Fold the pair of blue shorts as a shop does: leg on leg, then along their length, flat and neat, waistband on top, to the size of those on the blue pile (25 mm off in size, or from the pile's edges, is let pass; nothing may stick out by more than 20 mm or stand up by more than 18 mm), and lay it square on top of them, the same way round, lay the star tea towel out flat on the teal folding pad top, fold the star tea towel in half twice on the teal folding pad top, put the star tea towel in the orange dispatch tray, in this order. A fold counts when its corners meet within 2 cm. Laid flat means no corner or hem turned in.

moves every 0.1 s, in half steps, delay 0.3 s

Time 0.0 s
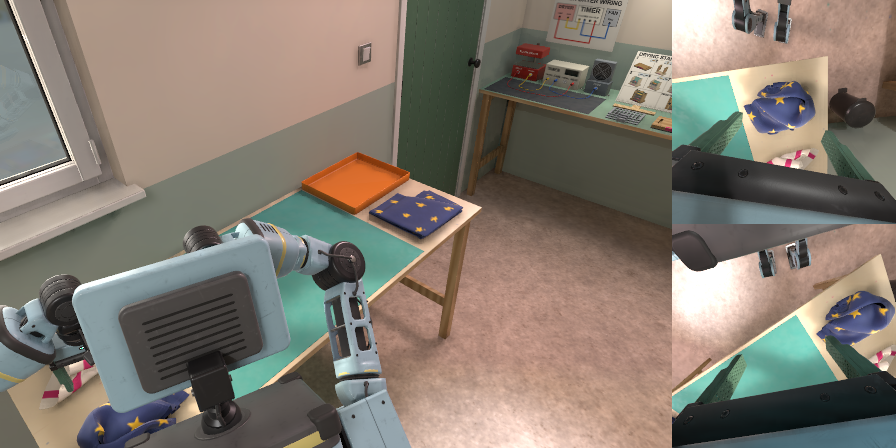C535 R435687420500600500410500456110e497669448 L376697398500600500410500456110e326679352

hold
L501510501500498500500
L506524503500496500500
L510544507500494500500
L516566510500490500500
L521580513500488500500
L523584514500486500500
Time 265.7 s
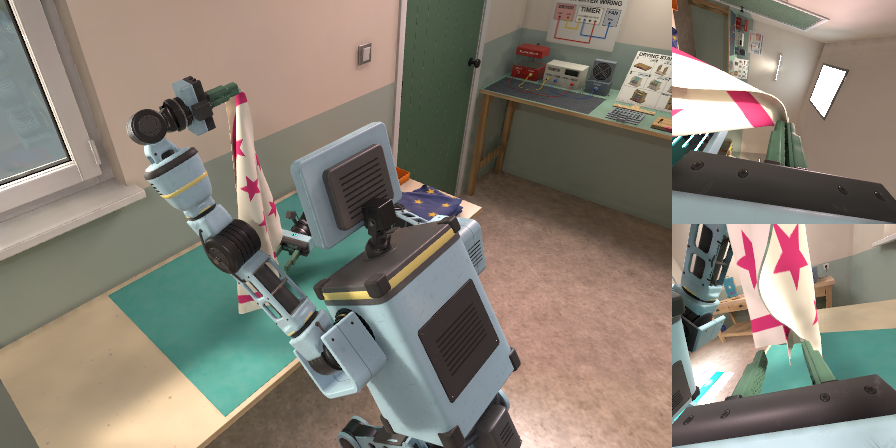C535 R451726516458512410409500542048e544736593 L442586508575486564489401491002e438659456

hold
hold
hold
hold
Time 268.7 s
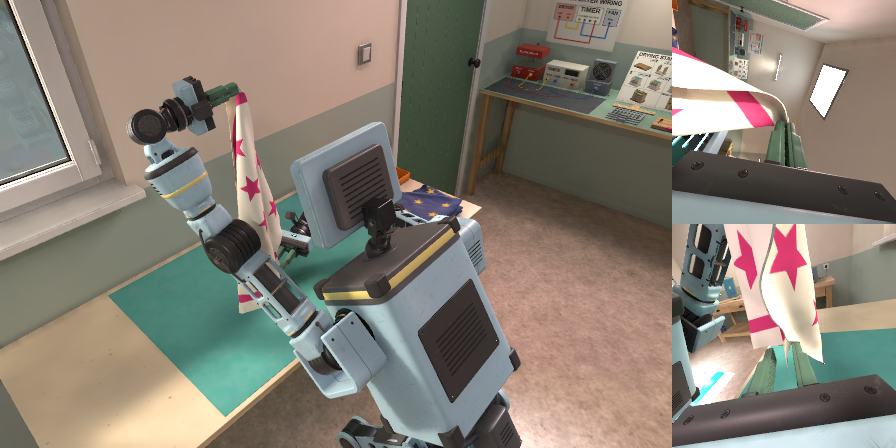C535 R450726516458512410409500542023e544736593 L442586508575486564489401491002e438659456

R500500500500500500495
hold
R500500500500500500497
hold
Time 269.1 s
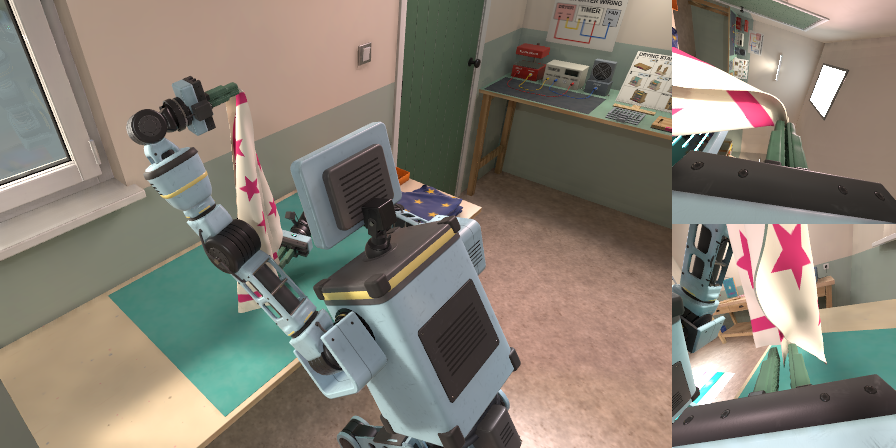C535 R450726516458512410409500542013e544736593 L442586508575486564489401491002e438659456

R500500500500500500497
hold
hold
R500500500500500500504
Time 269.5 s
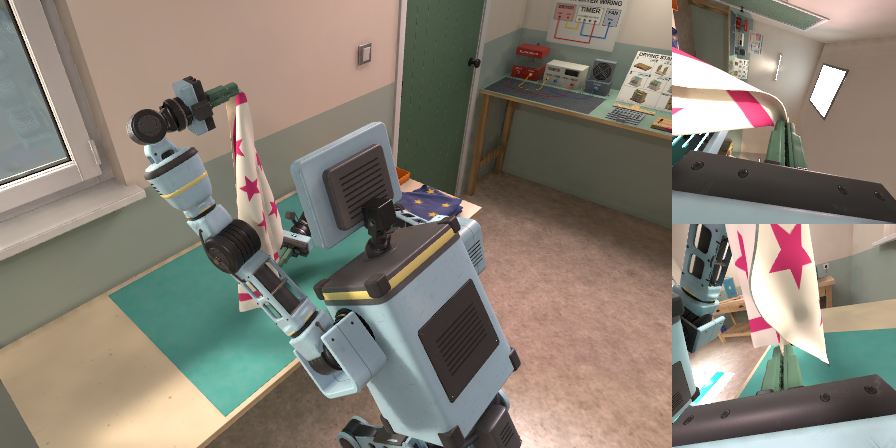C535 R450726516458512410409500542002e544736593 L442586508575486564489401491002e438659456

hold
hold
hold
hold
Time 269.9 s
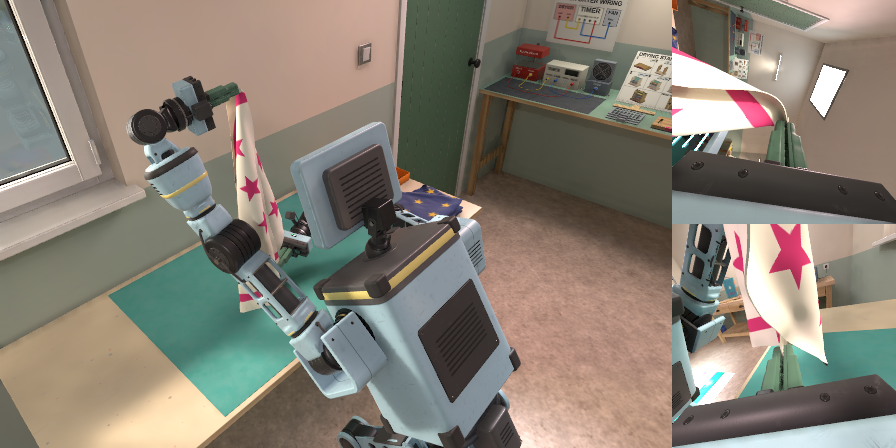C535 R450726516458512410409500542002e544736593 L442586508575486564489401491002e438659456

hold
hold
hold
hold
hold
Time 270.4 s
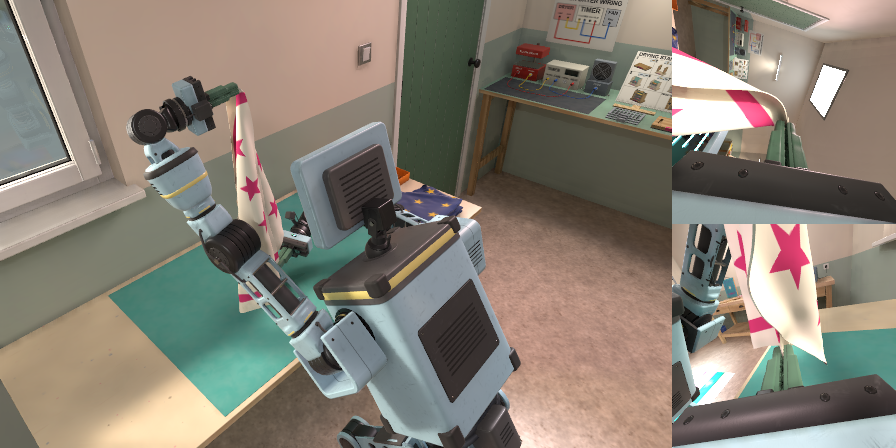C535 R450726516458512410409500542002e544736593 L442586508575486564489401491002e438659456

hold
hold
hold
hold
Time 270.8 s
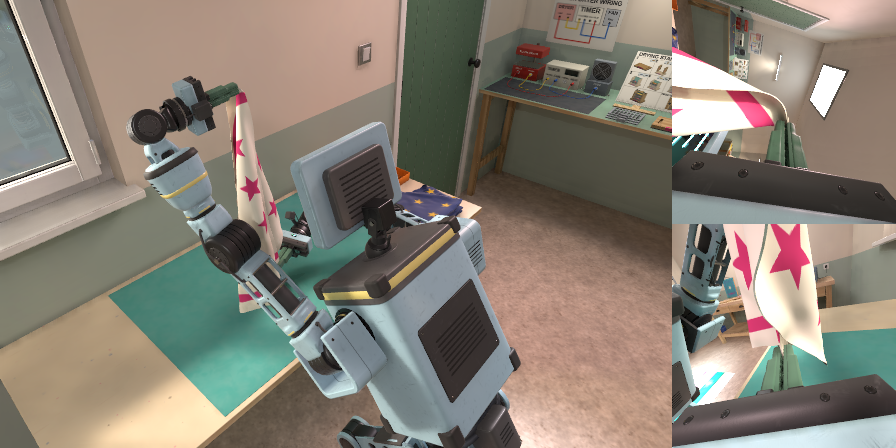C535 R450726516458512410409500542002e544736593 L442586508575486564489401491002e438659456

R503496506503502500500 L496498499500496500500
R506492514506504500500 L490496499499492501500
R512486525510506501500 L484494496497486503500
R516482532513508501500e530458521 L480492495497482503500
R517478537514510500500 L477494495497480503500
R516478538514510500500 L477492495497480503500
R517480539514508500500 L476492493497480503500
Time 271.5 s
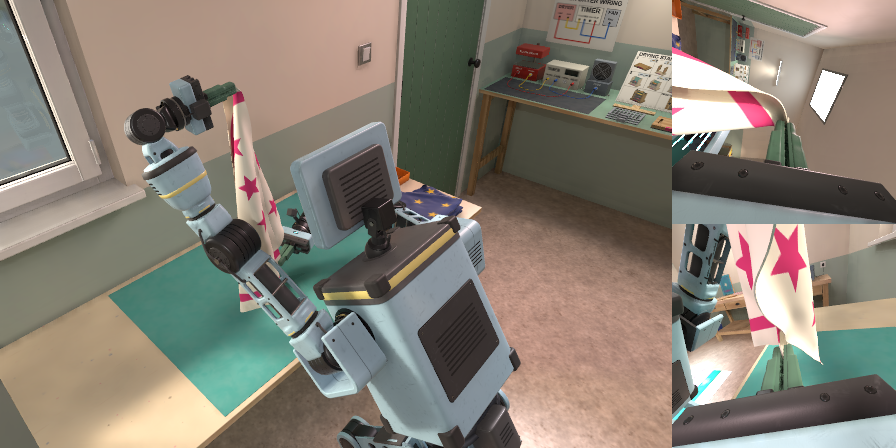C535 R451725519456515412411498545002e546733594 L440586508572487569491401491002e439657453

R517478539514508500500 L476494493497480503500
R514474539516510501500 L475496497497480503500
R510474538516510501500 L475498500497480503500
R510476535513508501500 L479500499497484503500e510490493
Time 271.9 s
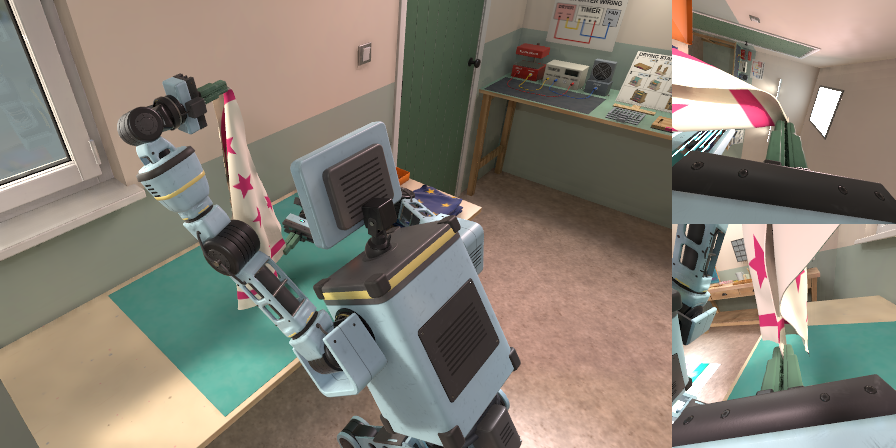C535 R455720527450524417414493550002e553724599 L435584507561491579494400493002e439655449

R510480532511508500500 L479500499496486501500e511490500
R510480532511508500500 L480502500496486501500
R509478534511508500500 L476502502496484501500
R507478538514510500500 L470504502496482501500
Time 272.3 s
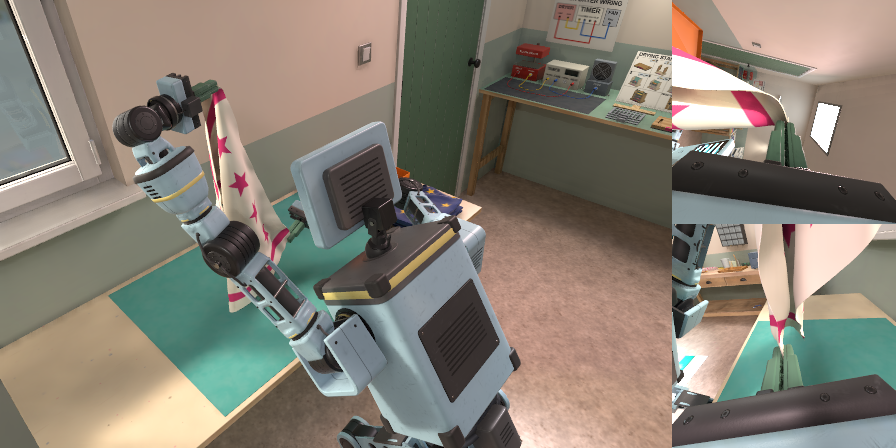C535 R457715535444532424418487555002e559717601 L429584506550493586497400494002e440653447

R509476540516510501500 L476502499499482501500
R509478537513508501500 L486502500499490501500
R503488523
R500496506503502500500 L501498499500500500500
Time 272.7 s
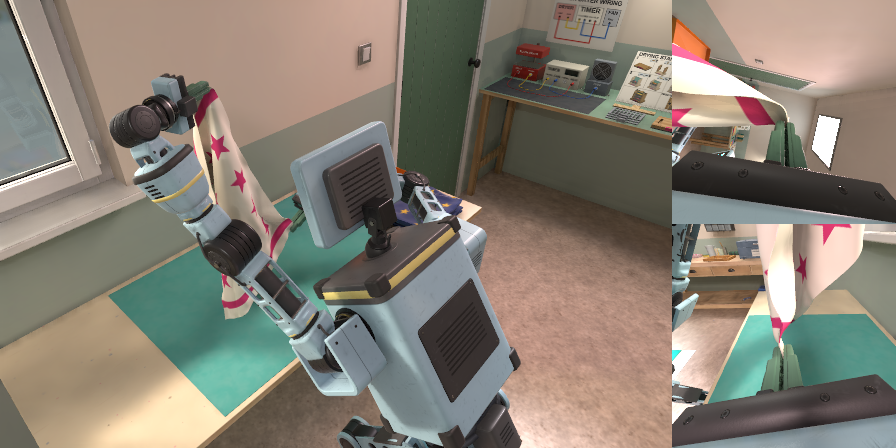C535 R459710543439539431421481559002e564711602 L424584506540497592499400497002e441652446

hold
hold
L500500500
hold
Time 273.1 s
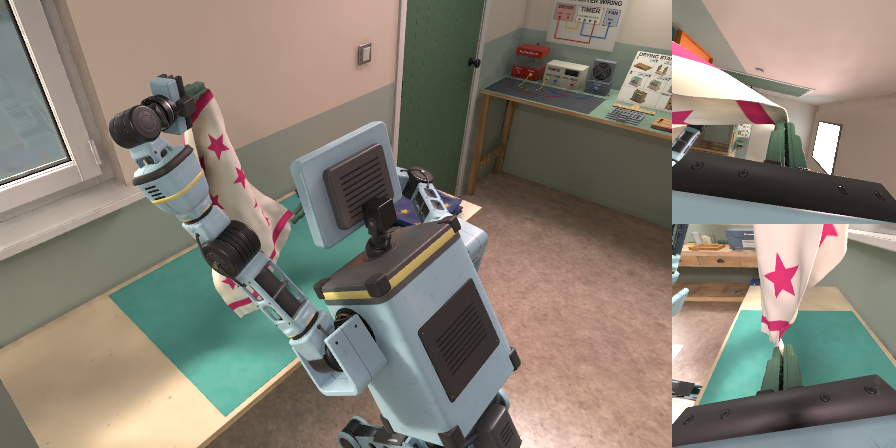C535 R460708548436542436424477560002e566708602 L423584506535498593499400498002e440653446

hold
hold
hold
hold
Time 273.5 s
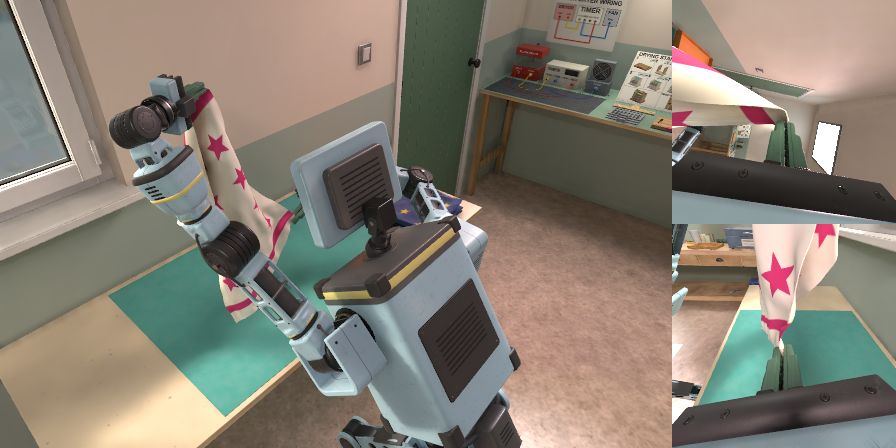C535 R460708548436543436424477561002e567707602 L422584506535498594499400498002e440653446

hold
R499502501
Re503492500 L500502500e487510516
Re504486499 Le476516524
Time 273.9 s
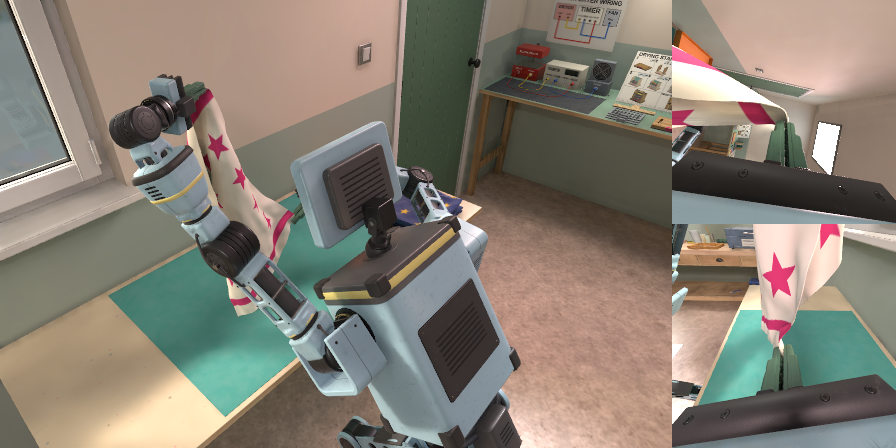C535 R460708547436543436424477560002e566707602 L422584506535498594499400498002e440653446

Re506486497 L497502503e473516524
Re504488499 Le473514521
Re506484497 Le473514519
Re506482497 Le473512519
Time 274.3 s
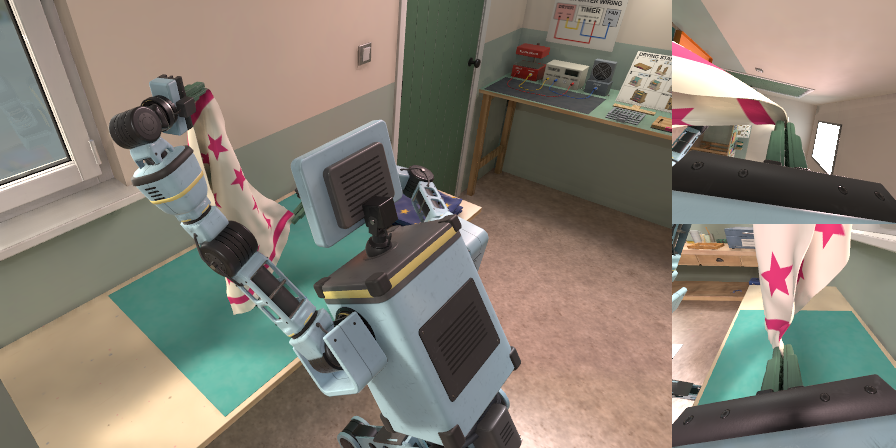C535 R460708548436543436424477560002e567706602 L423585506535497594499400498002e437655448

Re506482497 Le476510519
R500502500e506480497 Le479510516
Re506478497 Le482508513
Re506478497 Le483506511
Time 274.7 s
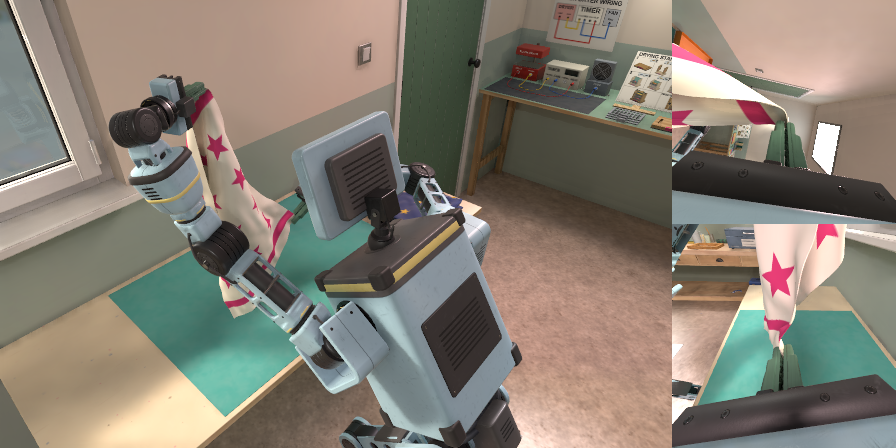C535 R460708548436543436424477560002e568703601 L422585506535497594499400498002e432658453

Re506478494 Le486504511
Re506476494 Le487504510
Re506478494 Le490504507
Re503480494 Le493502504
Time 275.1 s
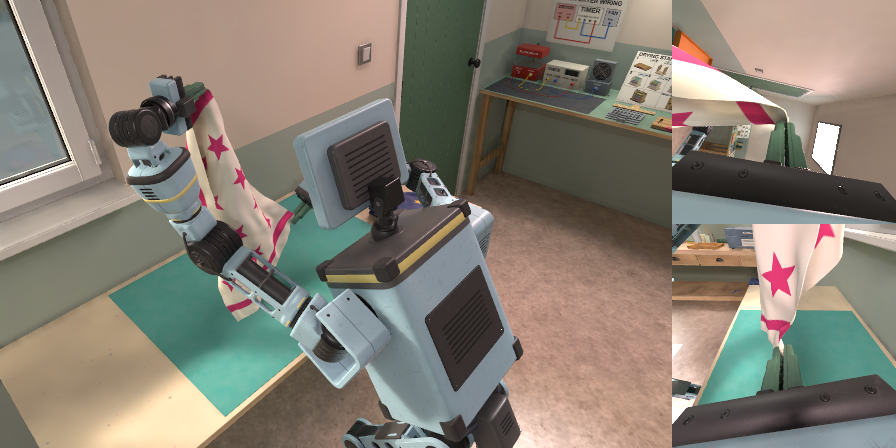C535 R460708548436543436424477560002e569698601 L422585506535497594499400497002e428659456

R500500500e503482494 L500500500e494500503
Re503482494 Le497498503
Re503484494 L501498499e499498501
R501500499
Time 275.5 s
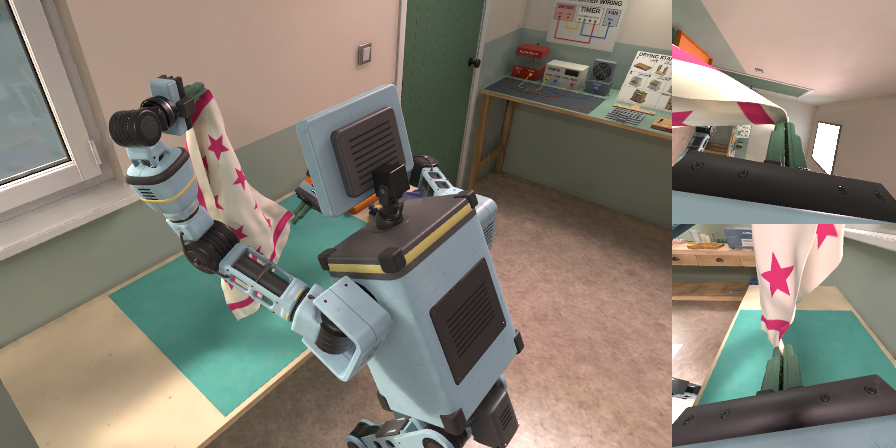C535 R460708548436543436424477560002e570693599 L422585506535497594499400497002e425660457

R500496500e501492499 L501496499e500496500
L500498500
hold
hold
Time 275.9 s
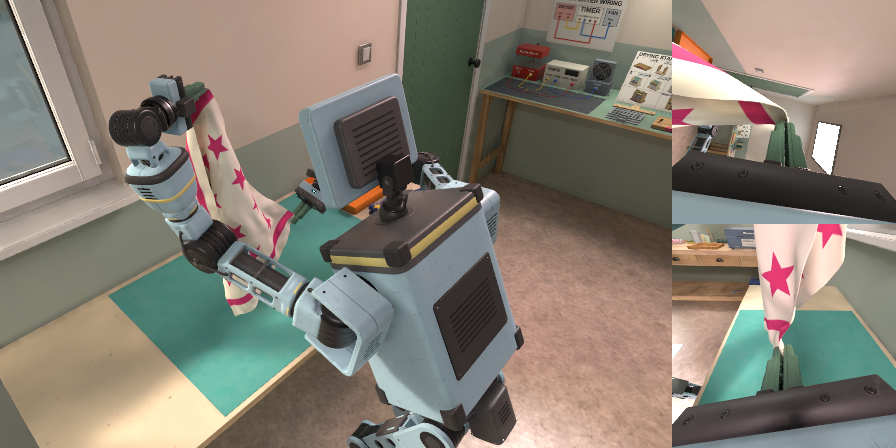C535 R460708548436543436424477561002e571690598 L422585506535497594499400497002e425660458

hold
hold
hold
hold
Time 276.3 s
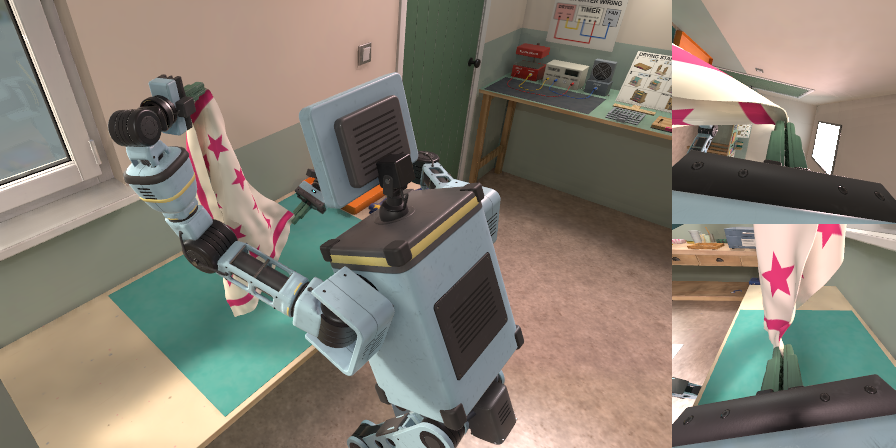C535 R460708548436543436424477560002e571690598 L422585506535498594499400498002e425660458

R503496506 L496500501500498500500
R504490513503502500500 L490500501499494501500
R507484524508506500500 L480500500496486501500
R509480531511508500500 L475500500496482501500
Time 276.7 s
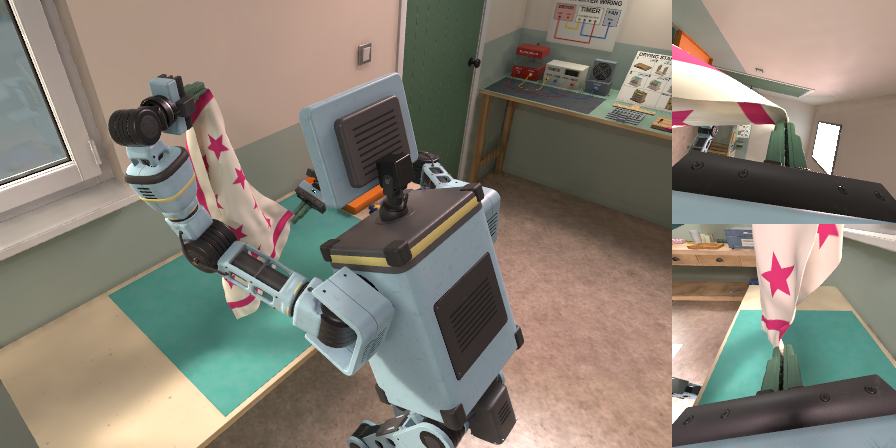C535 R460708548436543436424477560002e571690598 L422584506535498594499400498002e425660458

R509476534513508501500 L470504502496480501500
R507476535513508501500 L469506503494480500500
R506476540514510500500 L469508503494480500500
R507476544516510501500 L469510503496480501500
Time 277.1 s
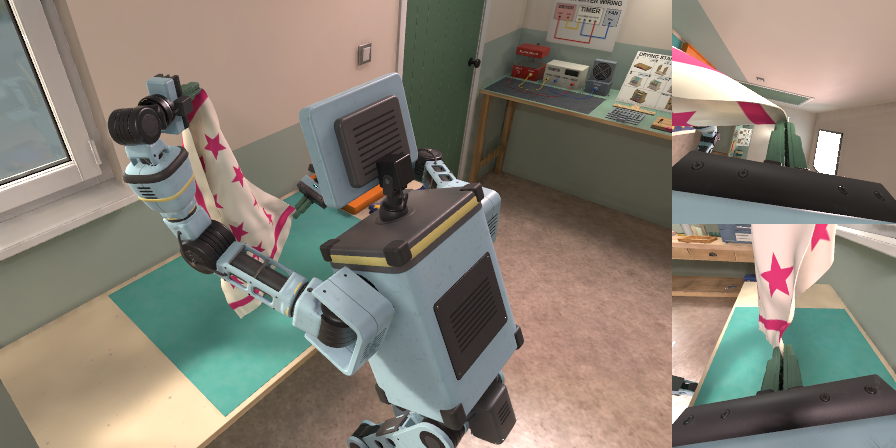C535 R462705552434546440426474562002e573687599 L419585506527500596500400500002e424659456

R509476545516510501500 L469512503496480501500
R506476545516510501500 L469512506494480500500
R505474547516510501500e516470498 L469512509494480500500
R506474545516512501500 L468514507494480500500
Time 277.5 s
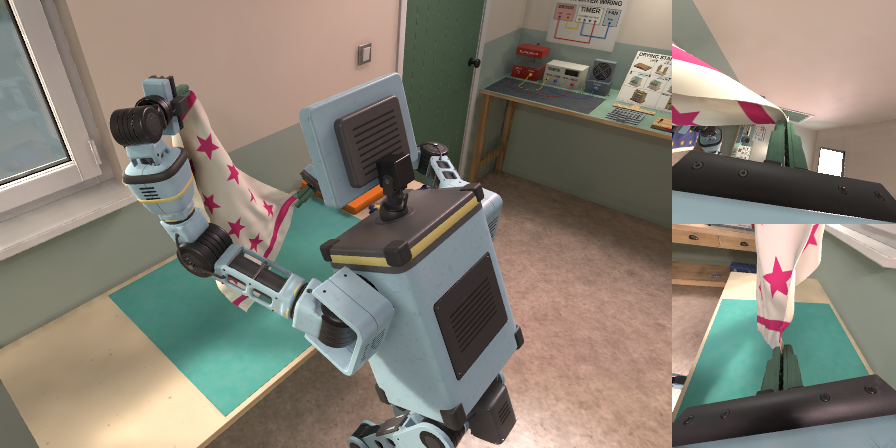C535 R463699561430551450430467564002e577681599 L412586507513504599500400504002e423660453

R503476545517512500500 L469518506494480500500
R502476547516510498500 L470520507494480500500
R499474547516510501500 L470522510496480501500
R499472547516512501500 L469524512497480500500
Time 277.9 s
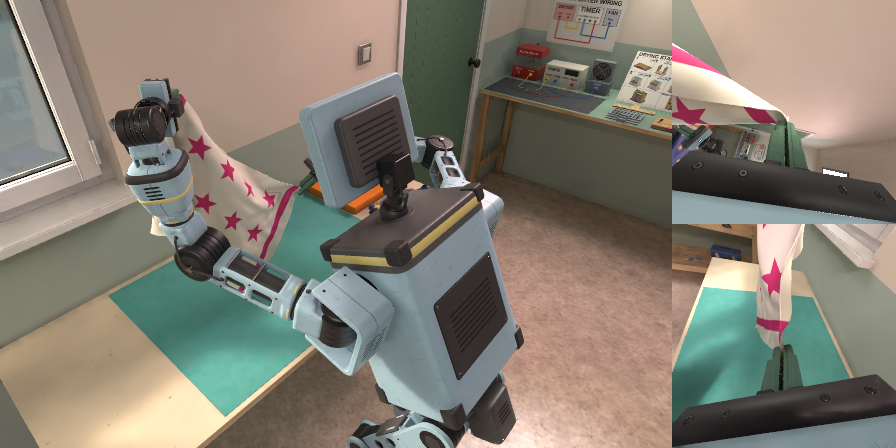C535 R464694571426555461436459565002e581676599 L405589509498508600500400508002e422661451

R502474547517512500500 L470526510496480499500
R502474547517510500500 L472524509496480499500
R500476545516510501500 L470526510494480500500
R499474544516510501500 L472528512494480497500
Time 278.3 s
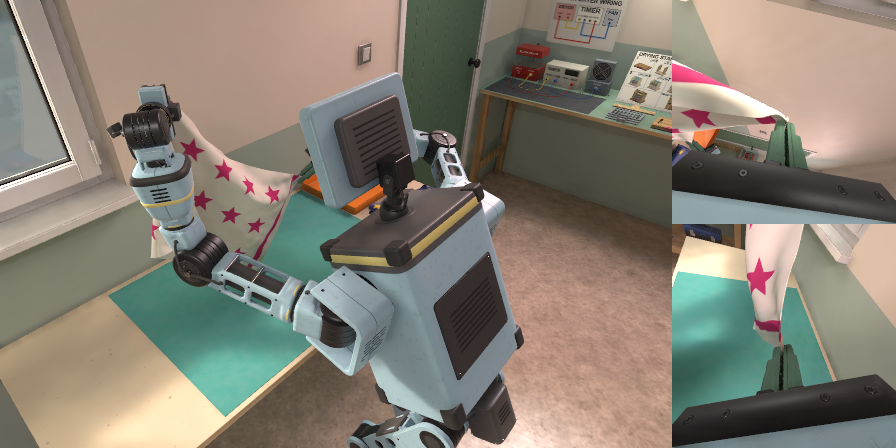C535 R464689580423559474441451564002e582672598 L399594511483511598498401511002e420664450

R499476544516512501500 L470530513494480497500
R500476542516512501500 L469532512496480499500
R500478542516512501500 L469534514496480499500
R498478542517510500500 L470536516496480499500
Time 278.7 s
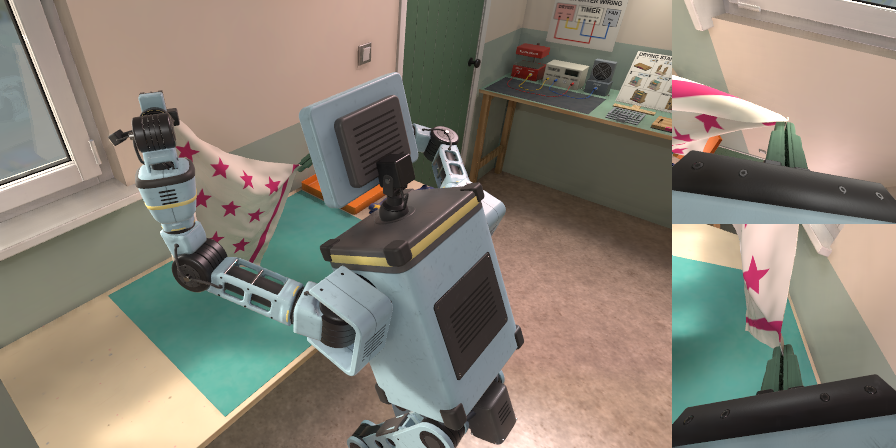C535 R464683590421560487446443562002e583668598 L392600513469515594495401515002e419667450

R496478541517510500500 L472536517496480499500
R496480541516510501500e496480496 L470536516494480497500
R496480538516512501500 L472538517494480497500
R496478538516512501500 L475538517497480497500
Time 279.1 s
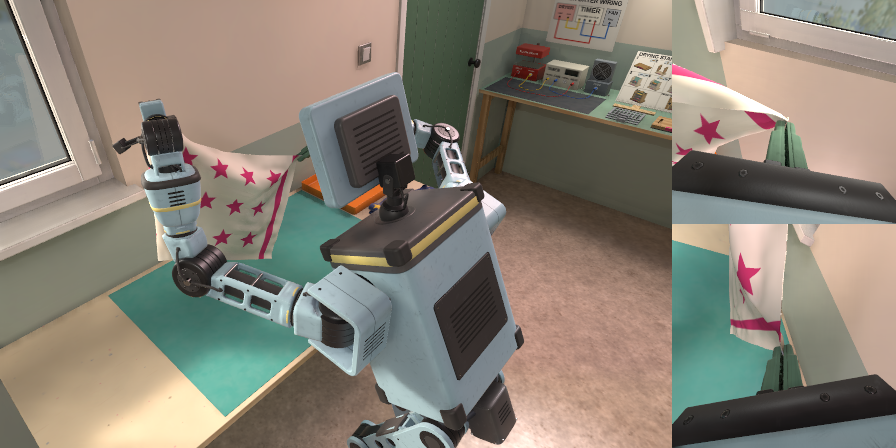C535 R464678599420561501452436559002e582665597 L386607516456519588491402517002e419672450

R495482537516510501500 L475542517497480497500
R493480538516510501500 L475540517496480499500
R492482537516510501500 L476540519494482497500
R490482535516510501500 L478540520496482496500
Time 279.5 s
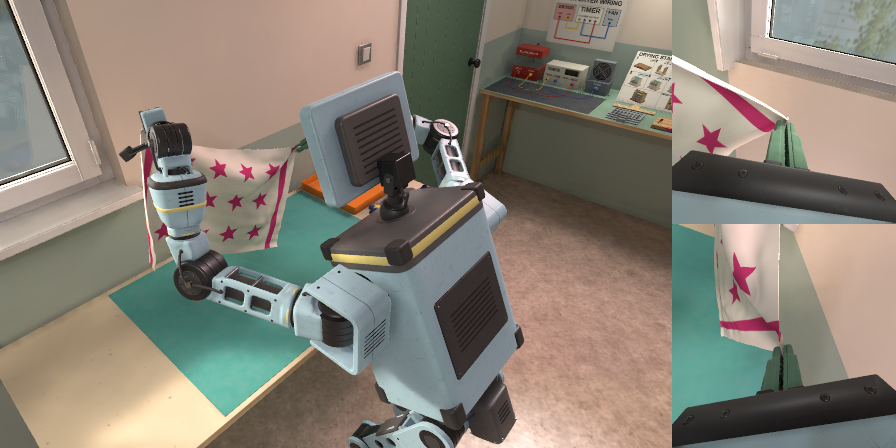C535 R463674608421559514457429555002e581662596 L380616519444523579487403518002e419676450

R493482535514510500500 L479540519497484497500
R493484535514510500500 L480542517497486497500
R492484534516510501500 L480542517497492497500e503524511
R490484530514510503500e487488496 L482542519497498497500
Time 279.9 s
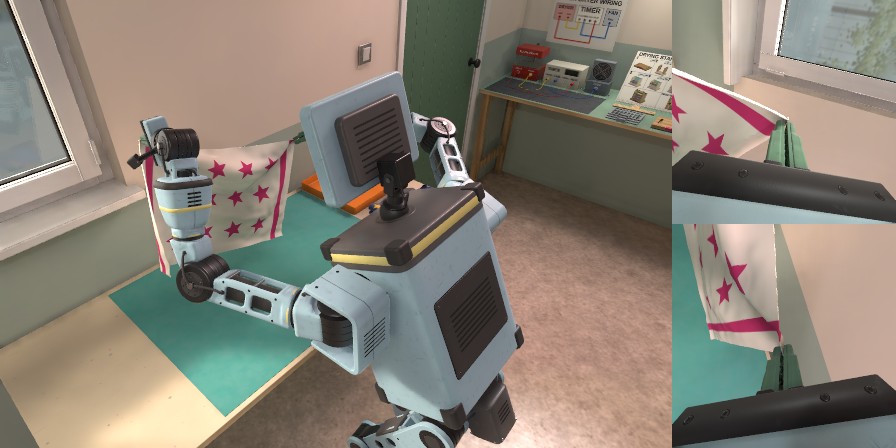C535 R461670616422556526461422550002e579660596 L374624523434526570482404519002e419679452

R490486530513510501500 L482540519497500497500
R489480531514508500500 L482536519497500497500
R489490531514508500500 L479546521496500496500
R489484531513510501500 L478542523497500497500
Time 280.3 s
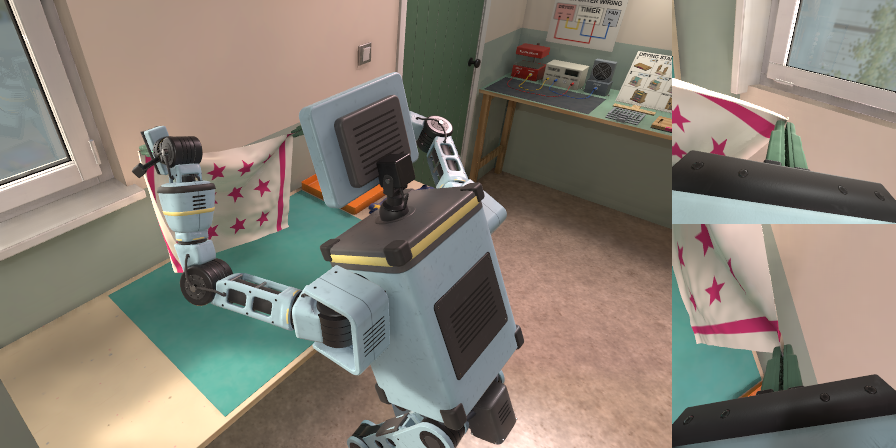C535 R459667623424553538465418544002e576658595 L370634527430529565479404520002e419684454

R489486528513510501500 L480540523497500497500
R489486528513510501500 L483540523497500497500
R488486527513508501500 L485540524497500497500
R489486528513508501500 L485540524497500497500
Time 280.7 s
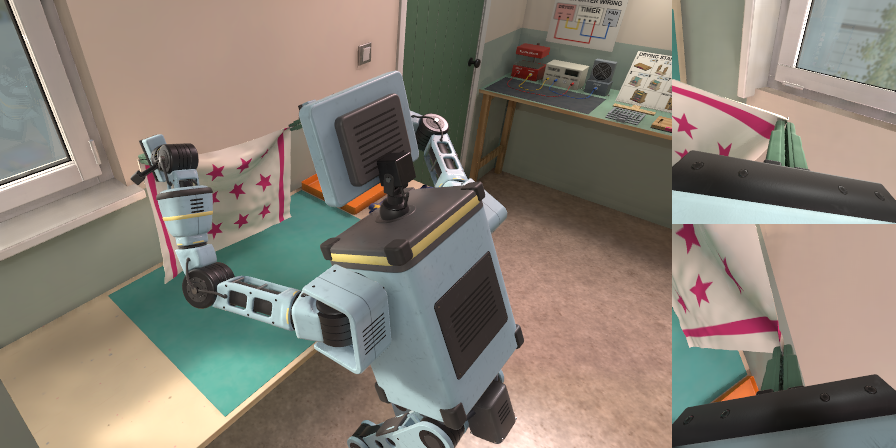C535 R457664630426548547468413538002e572656594 L366642532431532564476405522002e420687455

R488488527514508500500 L486540523497500497500
R487490524514508500500 L486540520497500497500
R492490520510508501500 L489530514
R494492514507506501500 L493520510
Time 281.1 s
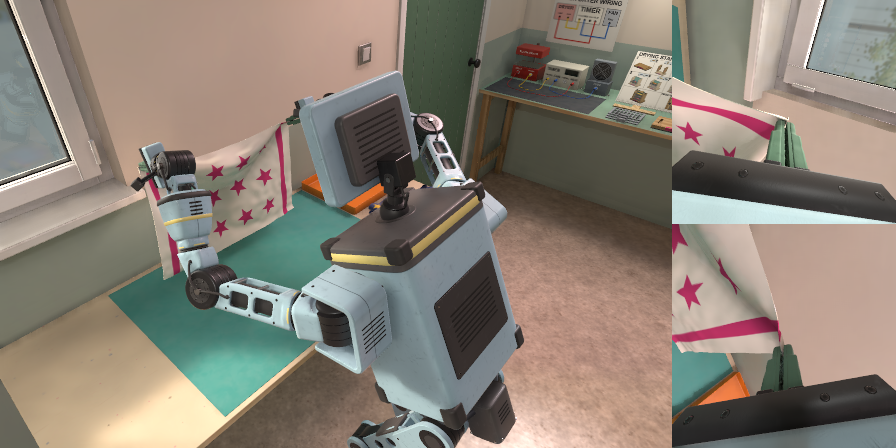C535 R454661636429543556471410532002e567655593 L362651537431535564474406524002e421690456

L497510506
L500504503499500499500
hold
hold
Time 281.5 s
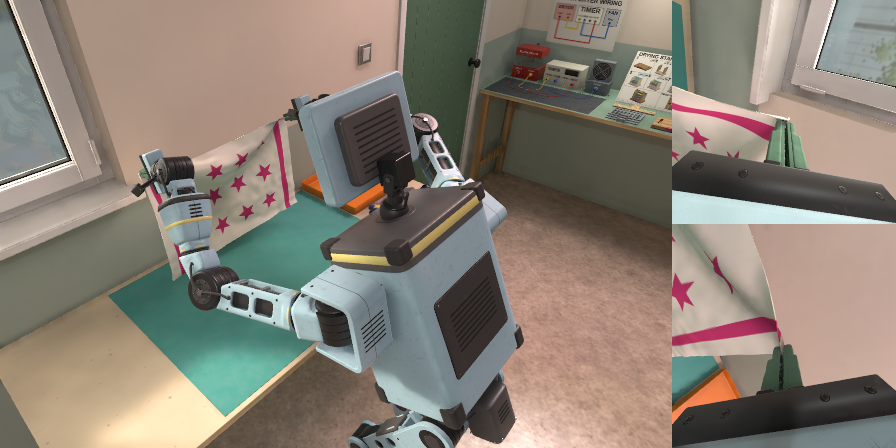C535 R452659640432538563473407526002e564655592 L359657540432537563473407525002e422692457

hold
hold
hold
hold
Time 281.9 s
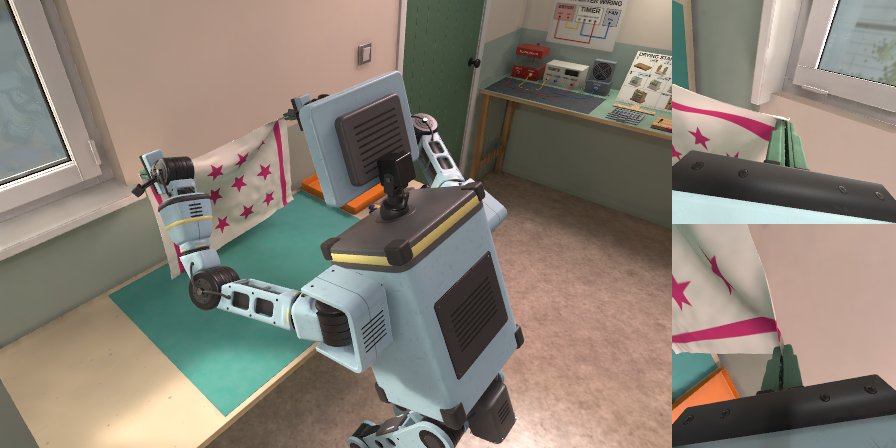C535 R452659640432538563473407526002e564655592 L359658540432538563473407526002e422692458

hold
hold
hold
hold
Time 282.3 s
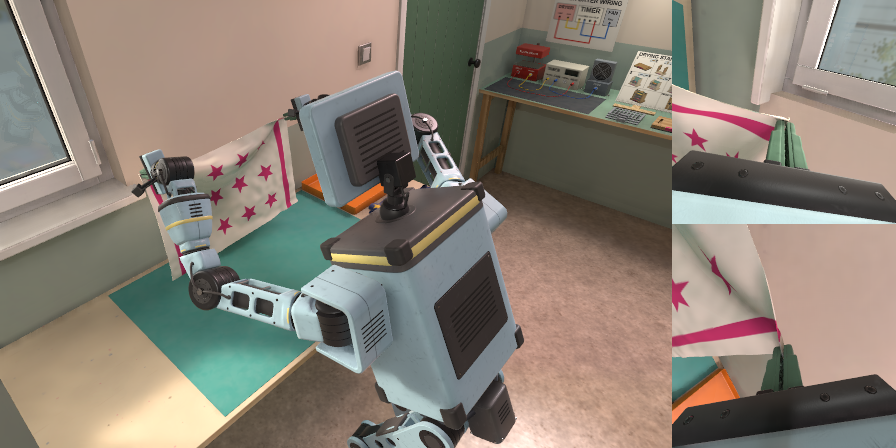C535 R452659640432538563473407526002e564655592 L359658540432538563473407526002e422692458

hold
hold
hold
hold
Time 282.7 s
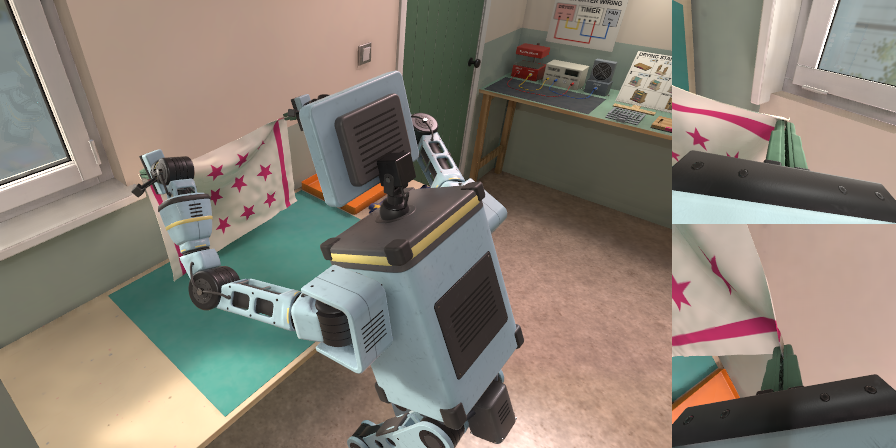C535 R452659640432538563473407526002e564655592 L359658540432538563473407526002e422692458

hold
hold
hold
hold
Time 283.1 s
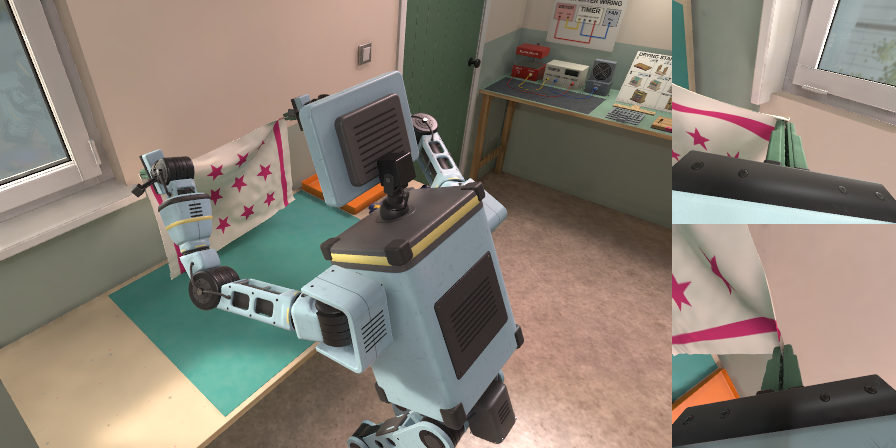C535 R452659640432538563473407526002e564655592 L359658540432538563473407526002e422692458

hold
hold
hold
hold
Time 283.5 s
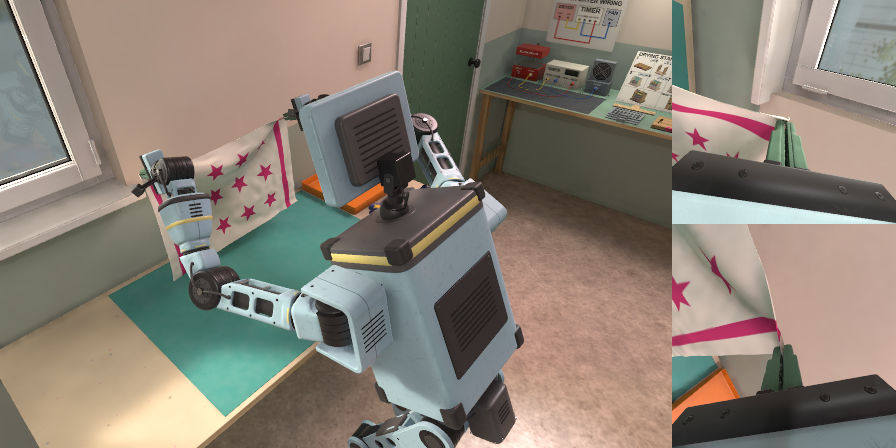C535 R452659640432538563473407526002e564655592 L359658540432538563473407526002e422692458

hold
hold
hold
hold
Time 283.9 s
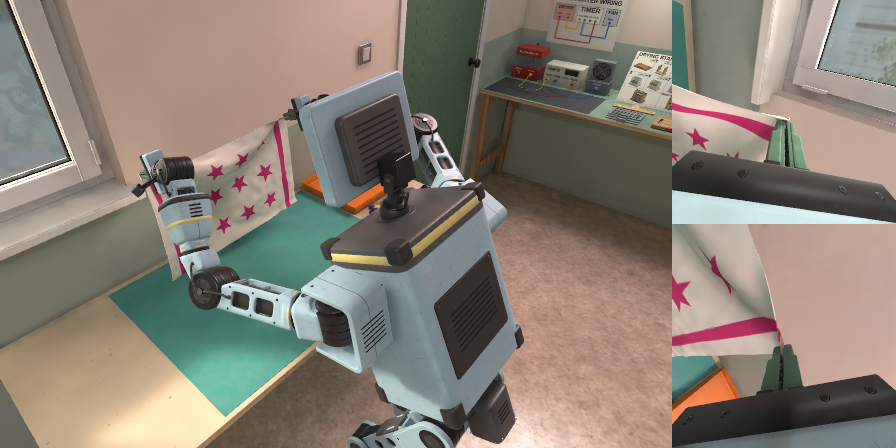C535 R452659640432538563473407526002e564655592 L359658540432538563473407526002e422692458

hold
R499506501 L499508499
R500516503499500499500 L496518499
R499532504 L493534501499500499500
R500542506497500497500 L492544503497500497500
R503548503497500497500 L493548501497500497500
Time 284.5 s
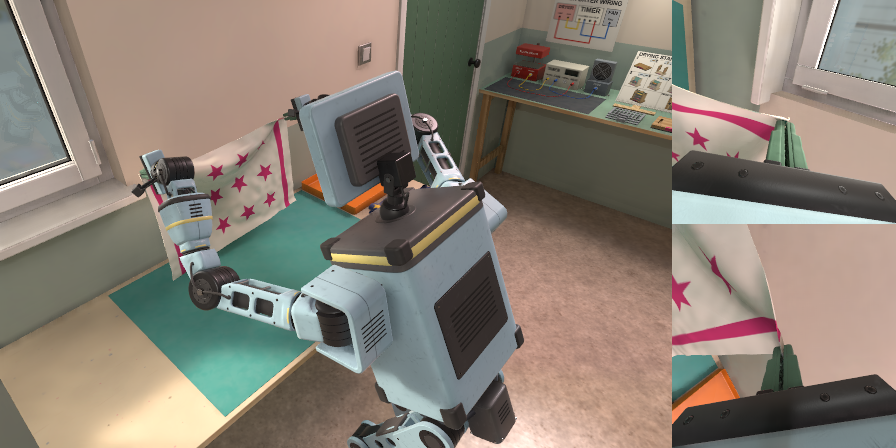C535 R452659640432538563473407526002e564655592 L359658540432538563473407526002e422693458

R506546497497500497500 L500546497496500496500
R513544487496500496500e517508506 L513542487496500496500
R521540479496500496500 L522540480496500496500
R527536476496500496500 L525540474497500494500
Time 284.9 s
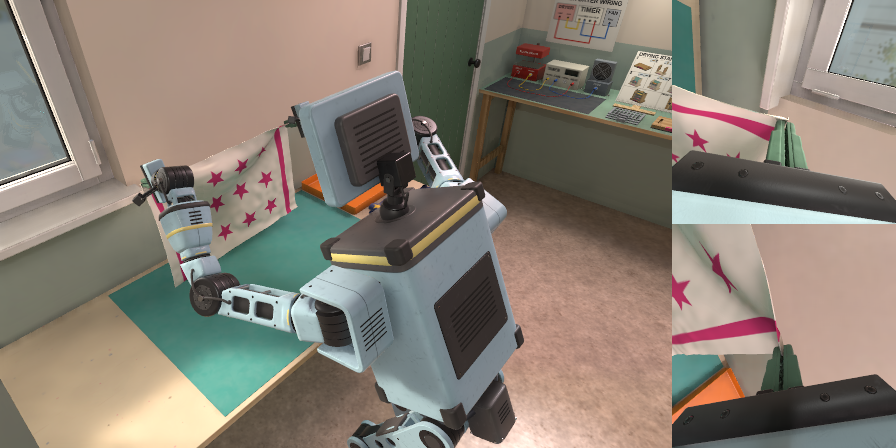C535 R452667641433540563471408528002e564658593 L358667541433540563471408527002e422697456

R528540477494500494500 L527540473497500494500
R527538479494500494500 L525540474494500494500
R525536474494498494500 L525540474494500494500e503536480
R525536474496500496500 L522538474496500496500
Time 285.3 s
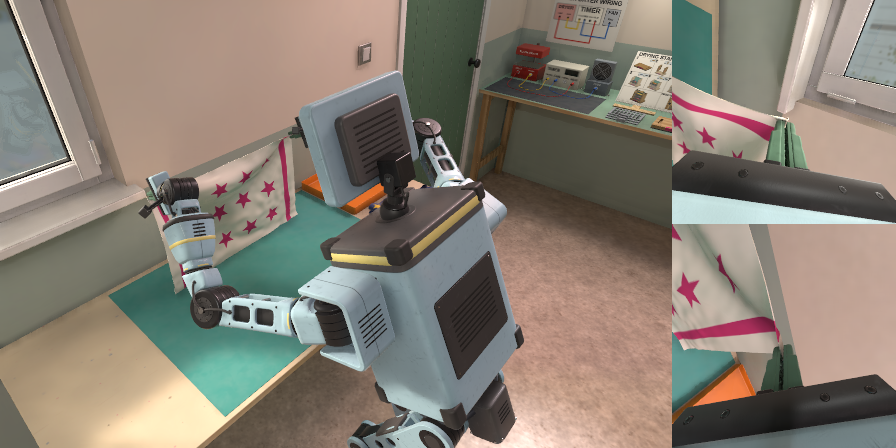C535 R456676637434544561468410530002e569660595 L362676537434544561468410530002e422704452

R524536476496500496500e523504503 L522538474496500496500
R525534477496500496500 L524532476496500496500
R527536476494500494500 L525536474494500494500
R528538474496500493500 L525534474494500494500
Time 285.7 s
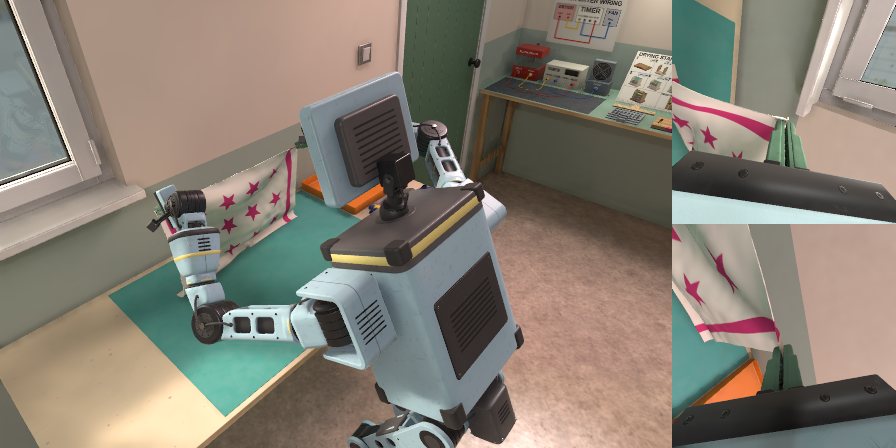C535 R462684632436548559465413533002e574663596 L367685531436548560465412533002e422712447

R528536474497500494500 L527536476494500494500
R527536476496500496500 L527534473494500494500
R525536477494500494500 L527534473496500496500
R525536477494500494500 L527534476496500496500
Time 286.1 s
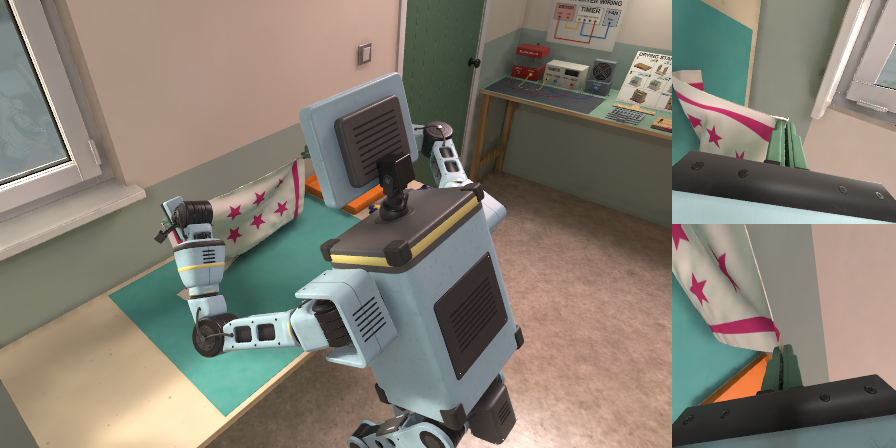C535 R468692627438553558462415536002e579664597 L373692526438552558462415536002e423718441

R525536474496500496500 L527536476494500494500
R528536474496500496500 L527534476494500494500
R527534473494500494500 L528534477496500496500
R528534474494500494500e517502500 L528536474496500496500
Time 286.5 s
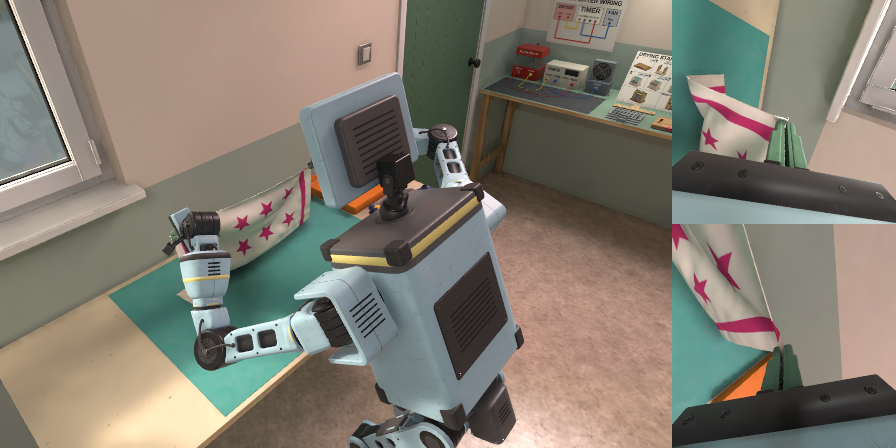C535 R473700622440557556459418539002e583667598 L379699520439556556459417538002e424723436

R528534471496500496500 L528538474494500494500e512522473
R528534471496500496500 L527536473496500493500
R528540471494500494500 L527542473494500494500
R527532473496500496500 L524532473496500496500
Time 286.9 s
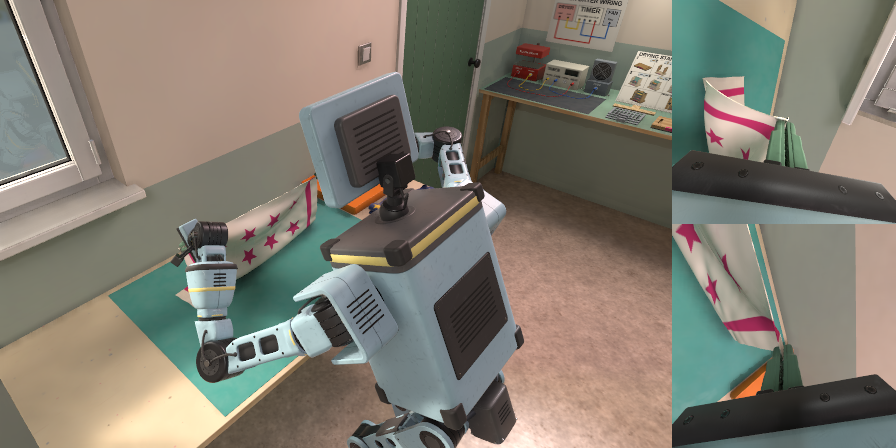C535 R479707616442561554456421542002e588669598 L385707515441560554456420541002e427727430

R528538474496500493500 L527536473496500496500
R528538474496500493500e514506500 L527534473496500496500
R531536474494500494500 L527534473494500494500
R529534476496500496500 L527536473494500494500
